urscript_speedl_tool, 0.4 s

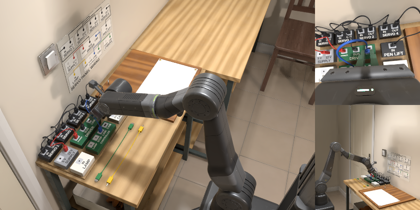R -254 964 855, -55 81 21, 42 5 91, 14. Base. Camera 1045, 0 72 69, 100 -1 0

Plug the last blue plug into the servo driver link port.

speedl(in_tool([0.015, 0.005, 0.041, -0.04, 0.21, -0.11]), a=5)
rq_move(255)
set_base([0.000, 0.000, 0.000])
